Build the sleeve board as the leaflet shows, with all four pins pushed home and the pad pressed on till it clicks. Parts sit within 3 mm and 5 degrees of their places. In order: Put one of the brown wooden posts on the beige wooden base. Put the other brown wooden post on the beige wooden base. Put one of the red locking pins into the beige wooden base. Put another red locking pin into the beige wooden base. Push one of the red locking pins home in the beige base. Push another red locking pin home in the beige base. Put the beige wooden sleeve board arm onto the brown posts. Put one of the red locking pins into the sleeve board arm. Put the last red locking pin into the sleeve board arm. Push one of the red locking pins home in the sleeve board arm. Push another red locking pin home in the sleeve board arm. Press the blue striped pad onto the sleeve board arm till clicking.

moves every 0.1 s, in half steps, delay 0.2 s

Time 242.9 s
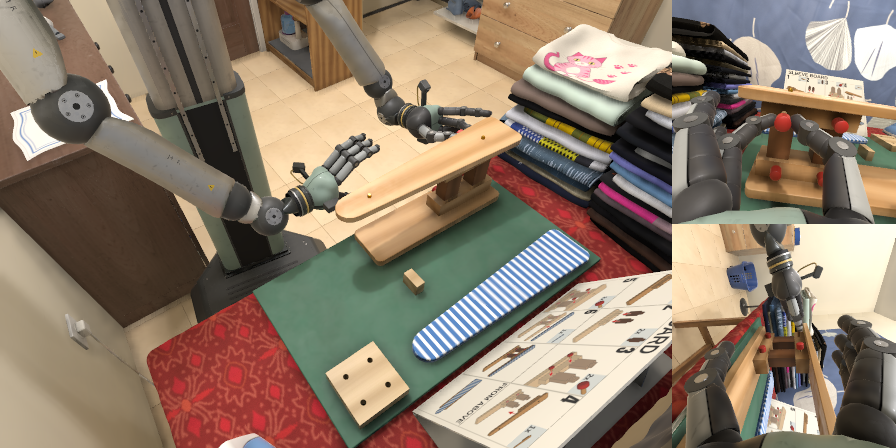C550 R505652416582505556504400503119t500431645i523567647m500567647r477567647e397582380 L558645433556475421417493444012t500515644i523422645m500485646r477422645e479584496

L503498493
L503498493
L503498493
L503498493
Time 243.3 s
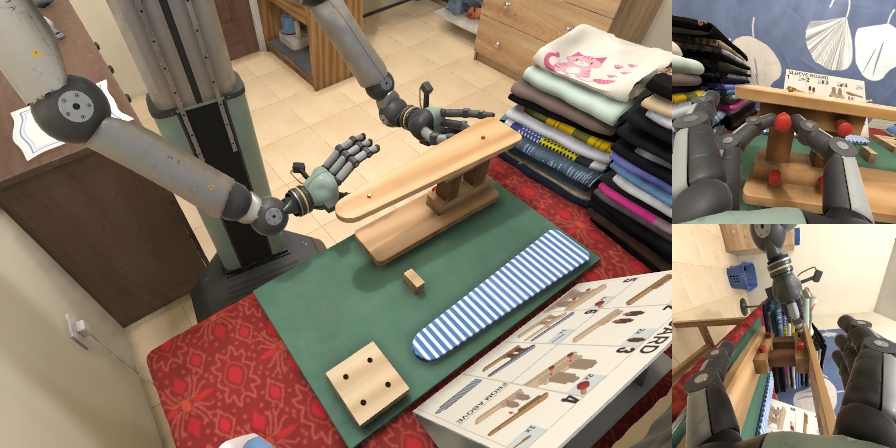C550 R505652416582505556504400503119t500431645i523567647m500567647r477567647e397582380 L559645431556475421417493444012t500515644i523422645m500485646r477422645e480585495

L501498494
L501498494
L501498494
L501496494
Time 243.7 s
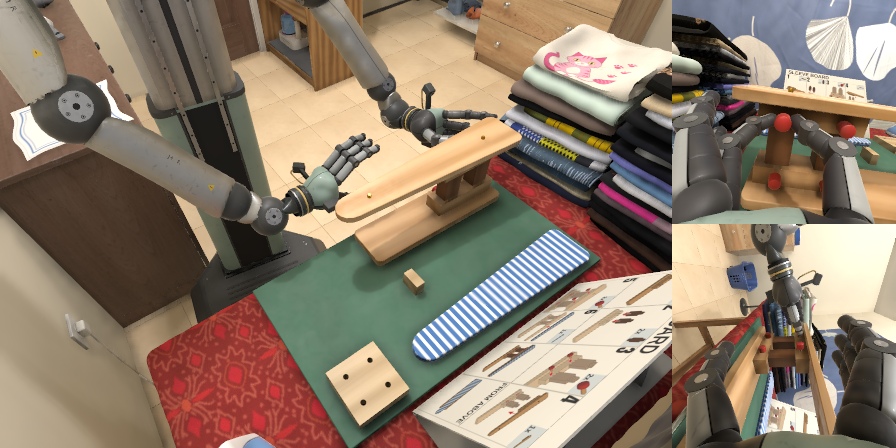C550 R505652416582505556504400503119t500431645i523567647m500567647r477567647e397582380 L560645430556475421417493444012t500515644i523422645m500485646r477422645e480585494

L499496496
L501498497
L501498497
L499498496
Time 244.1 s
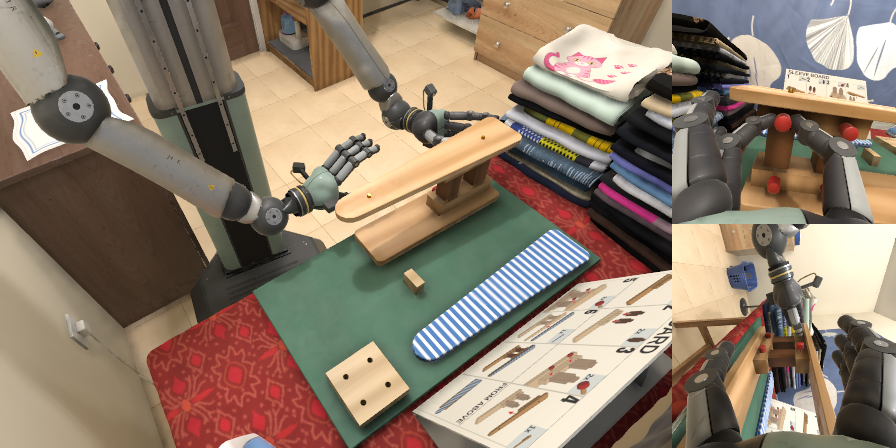C550 R505652416582505556504400503119t500431645i523567647m500567647r477567647e397582380 L561645428556475421417493444012t500515644i523422645m500485646r477422645e481585494

hold
hold
hold
Lt500489496m500519492
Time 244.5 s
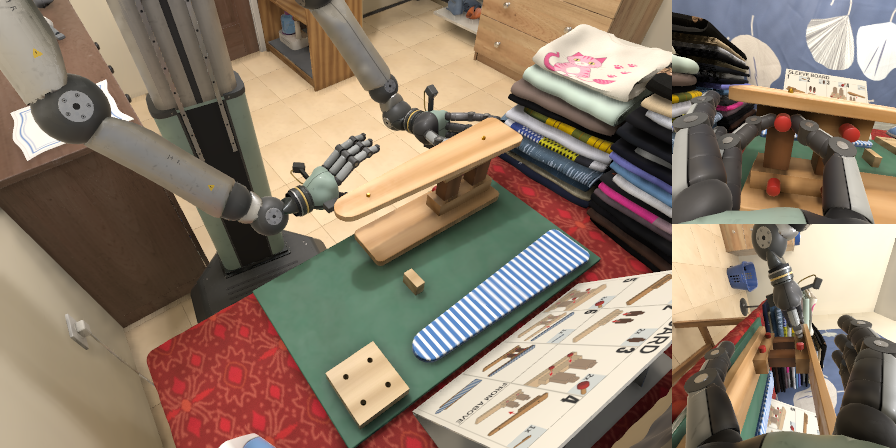C550 R505652416582505556504400503119t500431645i523567647m500567647r477567647e397582380 L561645428556475421417493444012t500515644i523422645m500485646r477422645e481586493

Lt500499500m500502500
Lt500501500m500499500
hold
Lt500501499m500500499
hold
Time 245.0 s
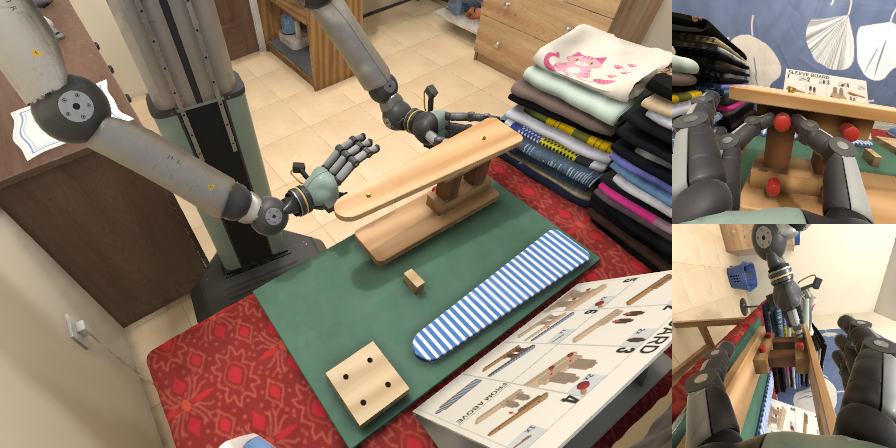C550 R505652416582505556504400503119t500431645i523567647m500567647r477567647e397582380 L561645428556475421417493444016t500516645i523422645m500482647r477422645e481586493

Lt500506500i500498499m500497500r500498499
Lt500511501i500487493m500492500r500488494
Lt500512501i500484490m500492500r500486492
Lt500511500i500484489m500496500r500484490
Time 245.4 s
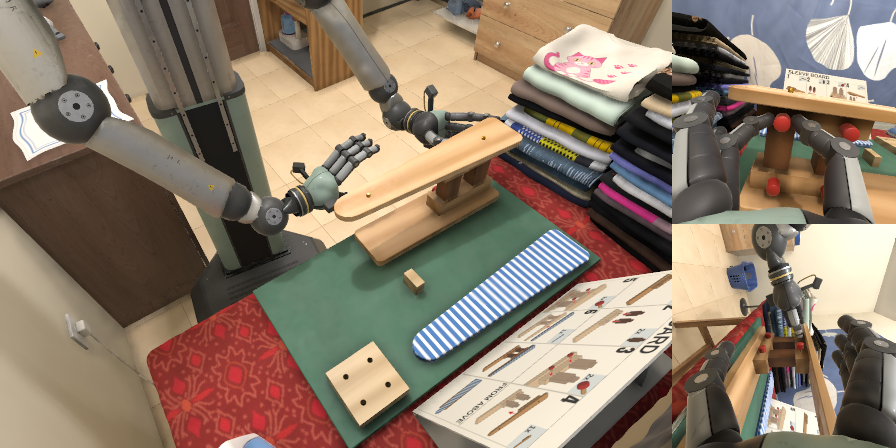C550 R505652416582505556504400503119t500431645i523567647m500567647r477567647e397582380 L561645428556475421417493444023t500520644i523419644m500479646r477419643e481586493

Lt500509500i500487491r500486490
Li500491493
Li500495496r500494495
Lt500501500i500498498
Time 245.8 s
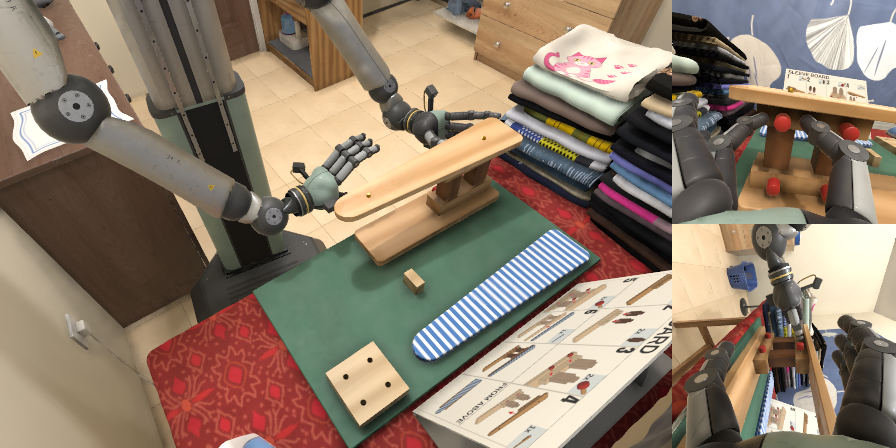C550 R505652416582505556504400503119t500431645i523567647m500567647r477567647e397582380 L561645428556475421417493444037t500530644i523399631m500475646r477401632e481586493

L498498501i500496496
L498498504t500498501i500496496r500499499
L496498508
L490496514t500497501i500496496
